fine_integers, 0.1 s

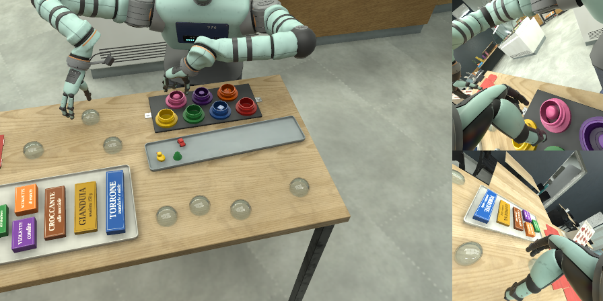R 595 -341 931, 0 0 -100, 90 -43 0, 71, tips 13 -3 105, 18 81 106, 4 81 105. L 452 -73 880, 0 0 -100, 14 99 0, 36, tips 13 -7 105, 13 -74 106, 5 -37 63. Base. Camera 1514 69 1822, -65 2 -76, -1 100 3
59452,-34071,93122,-26496,-16816,-47,7133,1300,-283,10470,1800,8131,10575,352,8087,10522,45237,-7346,87961,-2160,-31312,-4,3603,1295,-655,10473,1263,-7381,10570,477,-3656,6306,0,0,0

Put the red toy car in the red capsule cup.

59469,-34076,93105,-26503,-16820,-33,7131,1305,-279,10472,1798,8147,10572,355,8105,10522,48910,-6795,88207,29,-31375,-16,2163,1298,-1603,10461,1263,-6381,10570,475,-3654,6293,0,-2,0
